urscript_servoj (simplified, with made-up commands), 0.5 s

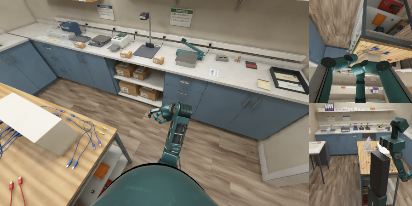R joints 20 18 116 25 -98 -140, 499 1 219, 12 67 -73, -84 46 28, 20, tips 0 -16 152, -9 -5 133, -24 14 152. Torso joints 832. Base. Head 0 50. Camera 108 -1 822, 64 0 -77, 0 -100 0
servoj([0.3475, 0.3157, 2.0211, 0.4375, -1.7103, -2.4395])
rq_move(221)
set_thumb([0.000, -0.016, 0.152])
set_index([-0.009, -0.005, 0.133])
set_middle([-0.024, 0.014, 0.152])
set_torso([0.832])
set_base([0.000, 0.000, 0.0000])
set_head([0.0001, 0.8723])

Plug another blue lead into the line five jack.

servoj([0.3451, 0.3151, 2.0207, 0.4359, -1.7091, -2.4382])
set_thumb([0.000, -0.017, 0.152])
set_index([-0.010, -0.005, 0.133])
set_base([0.024, 0.004, 0.2962])
